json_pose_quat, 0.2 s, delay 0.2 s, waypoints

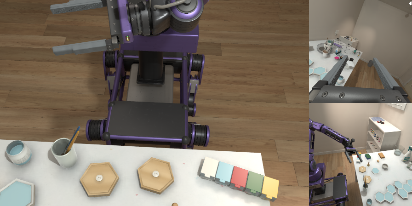R 427 -144 401, 20 -98 -7, -92 -21 33, 80. Camera 868 63 763, -61 -3 -80, -6 100 0
{"arm": {"position": [0.427, -0.144, 0.401], "rotation": [0.514, 0.635, -0.363, 0.448], "gripper": 0.080}}

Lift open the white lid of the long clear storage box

{"arm": {"position": [0.431, -0.134, 0.391]}}
